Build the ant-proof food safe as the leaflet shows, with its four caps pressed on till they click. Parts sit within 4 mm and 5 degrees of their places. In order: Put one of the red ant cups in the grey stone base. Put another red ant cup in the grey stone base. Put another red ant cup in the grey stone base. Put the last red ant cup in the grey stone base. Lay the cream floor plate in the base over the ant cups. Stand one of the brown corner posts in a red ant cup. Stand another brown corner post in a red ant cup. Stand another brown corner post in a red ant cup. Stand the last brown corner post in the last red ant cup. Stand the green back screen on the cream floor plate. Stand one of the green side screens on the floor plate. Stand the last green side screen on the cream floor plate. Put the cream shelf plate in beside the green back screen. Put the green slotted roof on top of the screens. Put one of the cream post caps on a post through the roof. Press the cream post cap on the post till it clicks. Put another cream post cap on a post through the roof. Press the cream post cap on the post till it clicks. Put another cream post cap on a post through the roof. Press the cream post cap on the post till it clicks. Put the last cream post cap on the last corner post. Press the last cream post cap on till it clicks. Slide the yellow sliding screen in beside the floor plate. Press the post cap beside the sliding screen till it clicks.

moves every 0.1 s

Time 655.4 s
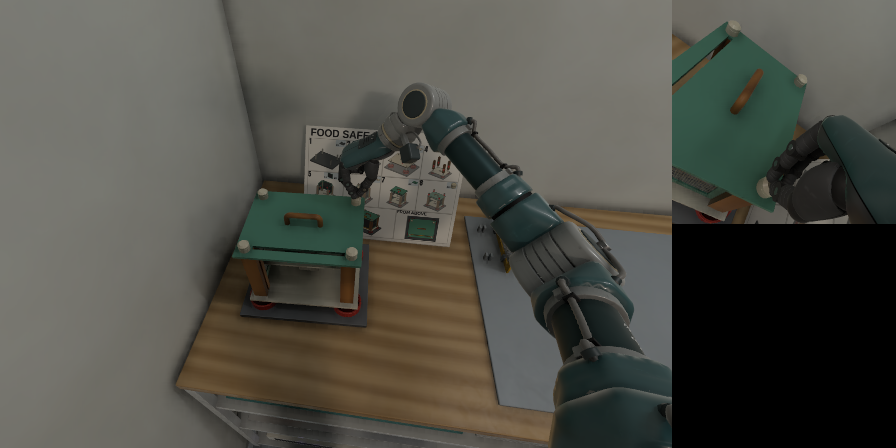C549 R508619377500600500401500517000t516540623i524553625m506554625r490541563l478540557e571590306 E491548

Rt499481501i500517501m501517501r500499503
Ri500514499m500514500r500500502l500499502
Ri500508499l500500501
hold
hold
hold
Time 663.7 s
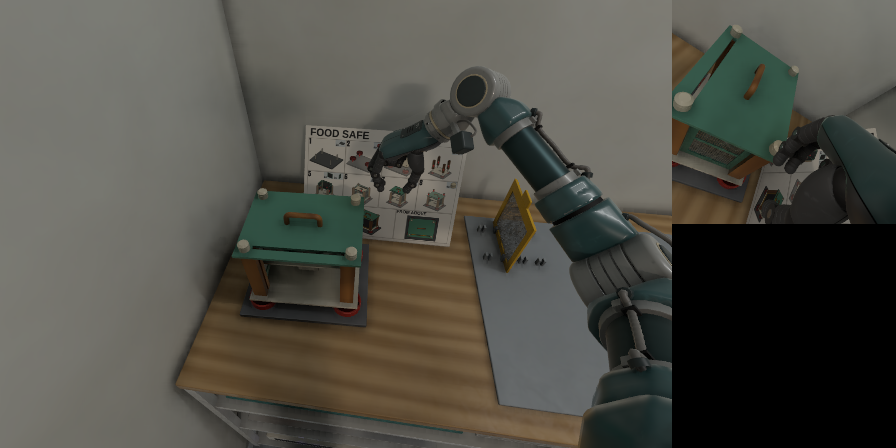C549 R526609370500600500404500527035t515522624i524572625m507572625r490540566l479539560e586587299 E491548

hold
B499498500
B498494501
B496488503
B493481505
B491473506
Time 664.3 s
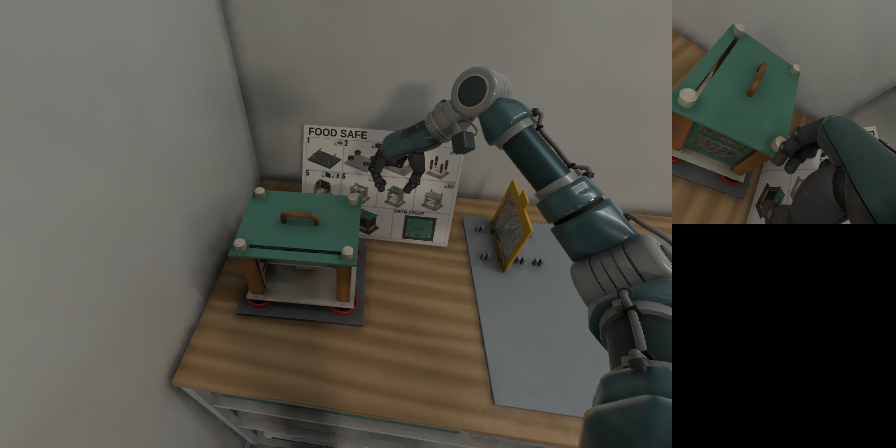C549 R527609370501600500404501527035t515522624i524572625m507572625r490540566l479539560e587587298 E491548

R500499498 B489467508
B487462509
B485458510
B484454511
B484451512
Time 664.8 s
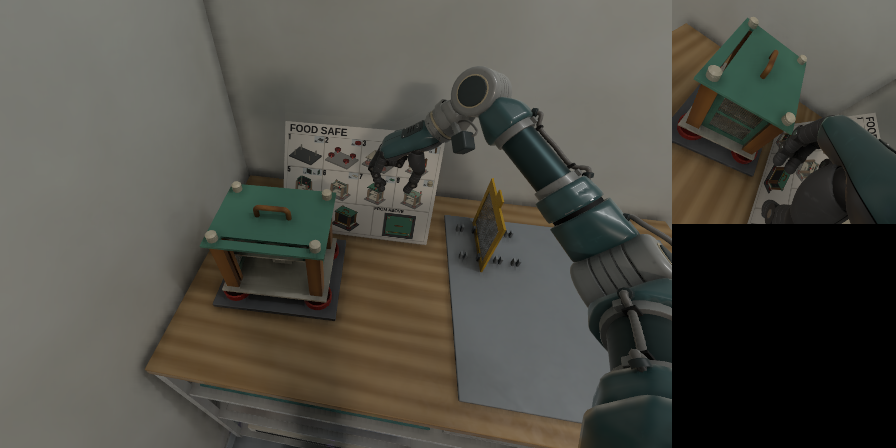C549 R527608370500600500404500527035t515522624i524572625m507572625r490540566l479539560e587587298 E491548

B483449513
B482448513
B482447513
B482448512
B483449512
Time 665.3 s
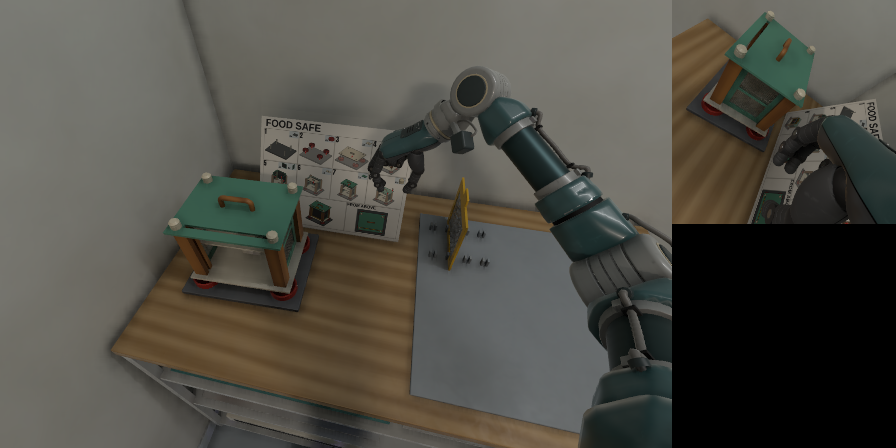C549 R526608370500600500404500527035t515522624i524572625m507572625r490540566l479539560e586587299 E491548

B483452512
B484454511
B486459510
B488463509
B489469508
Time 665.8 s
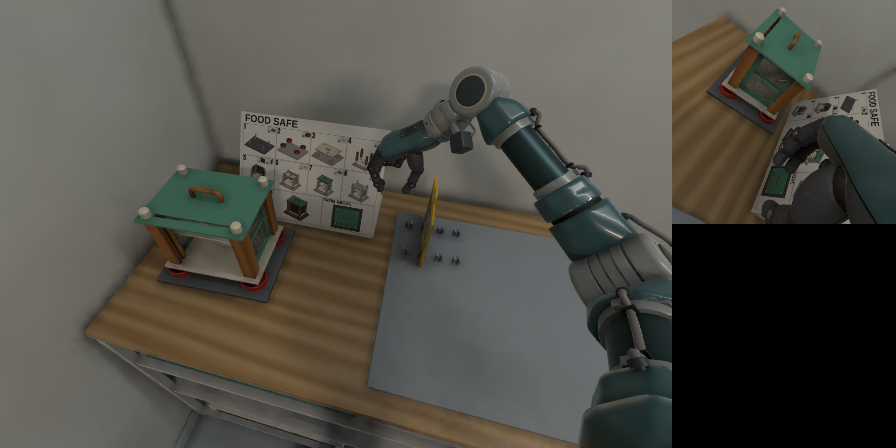C549 R526608370500600500404500527035t515522624i524572625m507572625r490540566l479539560e585587299 E491548

B491475506
B493481505
B496488503
B498494502
hold
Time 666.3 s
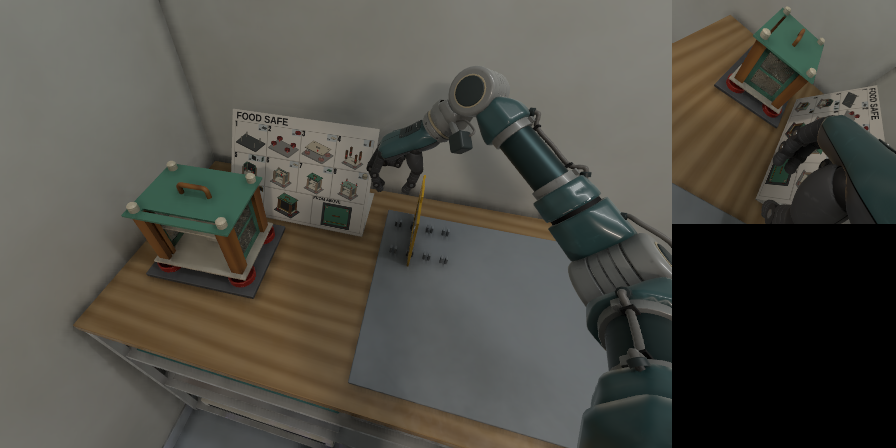C549 R526608370500600500404500527035t515522624i524572625m507572625r490540566l479539560e585587299 E491548

hold
hold
hold
hold
hold
